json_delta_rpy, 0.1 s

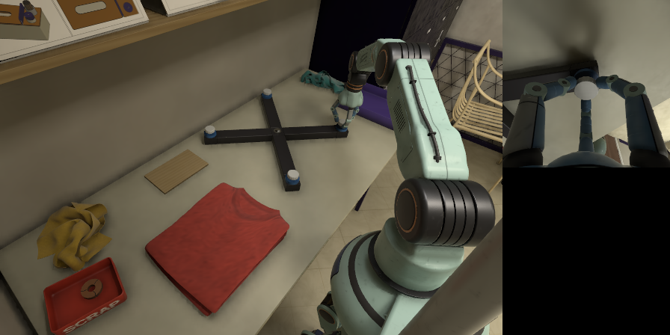R 384 -554 69, 0 1 -100, -99 -12 0, 34, tips 0 -25 146, 22 13 146, -22 12 146. Base. Camera 65 472 761, 44 -57 -70, -77 -64 4

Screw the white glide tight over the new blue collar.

{"arm": {"rotation": {"roll": 0.1, "pitch": -0.2, "yaw": -11.7}, "grip": 0.14}}
